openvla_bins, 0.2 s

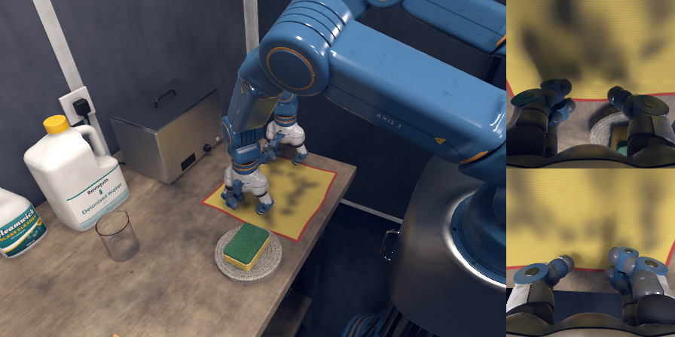R 93 -37 1001, 5 77 63, -86 -28 42, 40, tips 0 -32 116, 15 30 117, -15 30 117. L -12 86 858, 5 77 63, 86 29 -42, 42, tips 0 33 115, 15 -32 117, -15 -32 117. Camera 647, -5 -77 -63

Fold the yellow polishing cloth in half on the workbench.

128 128 128 128 128 128 89 128 128 128 128 128 128 128 128 128 128 128 128 128 128 128 88 128 126 128 128 129 128 128 130 128
